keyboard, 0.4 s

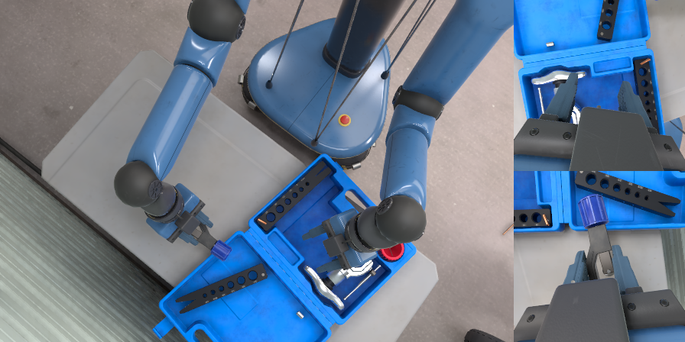R -120 892 26, 32 90 -30, -63 -3 -77, 36. L 122 872 -16, -47 85 -23, -40 3 92, 58. Camera 1015, 0 99 16, 100 0 0

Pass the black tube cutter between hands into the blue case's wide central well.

R> d68 r1 w15 i1 q25 j3 x35 L> a37 r12 w47 k1 e14 l1 x4
